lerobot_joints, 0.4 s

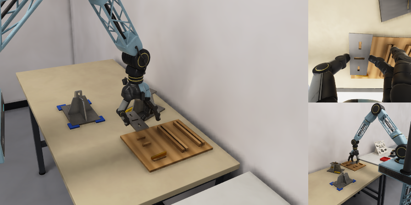R joints -3 36 10 112 -12 31 14, 664 115 936, 2 0 -100, 99 12 2, 51, tips 0 -39 175, 30 95 176, 0 35 178, -30 94 177. Torso joints 561. Camera 269 -901 1614, 37 79 -48, 92 -39 6
{"j1.pos": -2.8, "j2.pos": 36.2, "j3.pos": 10.2, "j4.pos": 112.1, "j5.pos": -12.1, "j6.pos": 31.5, "j7.pos": 14.1, "grip.pos": 34, "thumb_x.pos": 0.0, "thumb_y.pos": -39.4, "thumb_z.pos": 175.2, "index_x.pos": 30.3, "index_y.pos": 95.2, "index_z.pos": 176.1, "middle_x.pos": 0.0, "middle_y.pos": 35.4, "middle_z.pos": 177.5, "ring_x.pos": -30.3, "ring_y.pos": 94.1, "ring_z.pos": 176.6, "t1.pos": 560.9}

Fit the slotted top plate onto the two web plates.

{"j1.pos": -10.6, "j2.pos": 33.3, "j3.pos": 10.6, "j4.pos": 115.0, "j5.pos": -13.5, "j6.pos": 32.2, "j7.pos": 23.4, "grip.pos": 24, "thumb_x.pos": 0.0, "thumb_y.pos": -18.0, "thumb_z.pos": 170.2, "index_x.pos": 30.3, "index_y.pos": 94.8, "index_z.pos": 176.2, "middle_x.pos": 0.0, "middle_y.pos": 4.6, "middle_z.pos": 167.5, "ring_x.pos": -30.3, "ring_y.pos": 94.8, "ring_z.pos": 176.1, "t1.pos": 561.7}
